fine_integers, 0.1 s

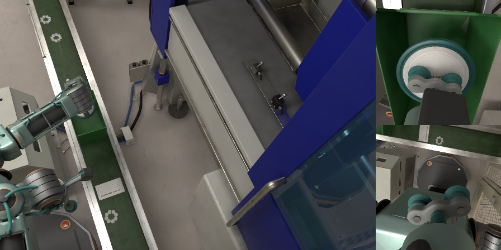R 278 -34 786, 10 14 -99, 42 -90 -8, 40. L 426 616 118, 4 17 -98, 98 -21 0, 0. Camera 355 -349 1723, 29 38 -88, 91 -39 13
27756,-3450,78619,-29537,-6387,-1925,4000,42642,61558,11756,-23492,-19028,-2126,0

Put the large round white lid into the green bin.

27774,-3450,78612,-29545,-6388,-1913,4000,42564,61599,8070,-23547,-19020,-2254,0
